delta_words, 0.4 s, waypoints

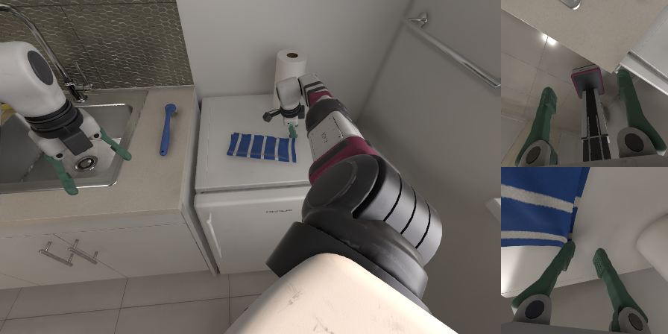R 164 568 650, 25 93 25, 12 -29 95, 32. L -311 359 286, 0 100 0, 64 0 77, 100. Camera 1454, 0 77 63, 100 0 0

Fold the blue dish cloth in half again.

R left 43 up 36 near 4 tipaway 1 cw 19 tipleft 5 open 5 L left 1
